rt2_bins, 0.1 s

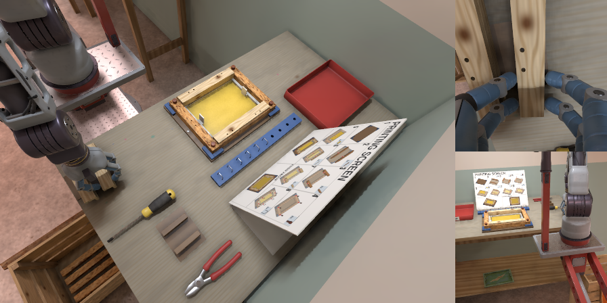R 679 -103 855, 0 0 -100, 12 99 0, 33, tips 18 -24 147, 18 25 146, -18 25 146, -18 -25 146. Base. Camera 1036 -15 1505, -27 35 -90, 65 75 10

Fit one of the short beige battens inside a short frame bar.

0 128 128 128 128 128 128 213 128 132 126 128 122 126 128 122 126 128 134 126 128 128 128
